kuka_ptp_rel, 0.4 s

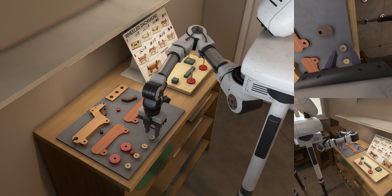R joints 37 105 -92 133 -81 79 5, 544 174 52, 0 0 -100, -100 1 0, 38. Torso joints 620. Base. Camera 88 900 956, 42 -64 -64, -84 -54 -1

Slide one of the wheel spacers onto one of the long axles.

PTP_REL {A1 -0.63, A2 -0.95, A3 -2.32, A4 0.11, A5 -2.28, A6 -1.05, A7 0.65}
